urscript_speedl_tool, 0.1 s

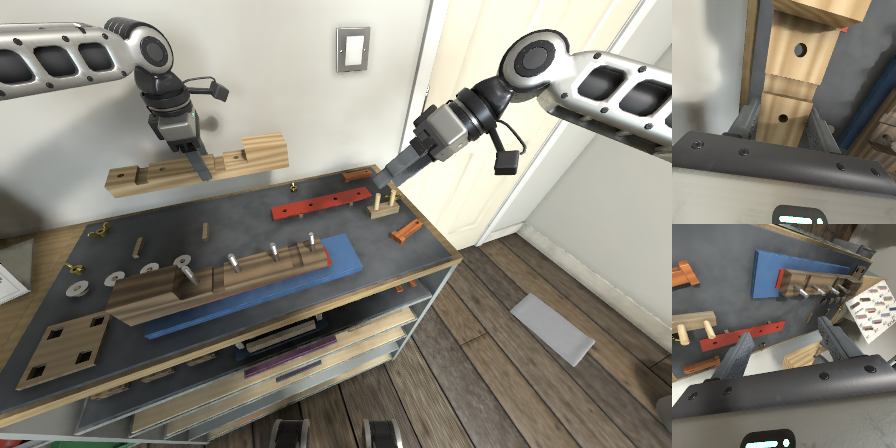R 94 216 323, -67 74 -1, -51 -47 -72, 85. L -288 256 437, -2 99 13, 37 13 -92, 56. Base. Head 0 45. Camera 421, 0 71 71, 100 0 0

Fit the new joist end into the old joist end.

speedl(in_tool([-0.092, -0.006, -0.045, -1.07, -0.72, 1.15]), a=5) # right
rq_move(58) # right
speedl(in_tool([0.193, 0.159, -0.090, -0.41, 0.76, -0.71]), a=5) # left
rq_move(149) # left
set_base([0.000, 0.000, 0.00])
set_head([0.00, 0.00])
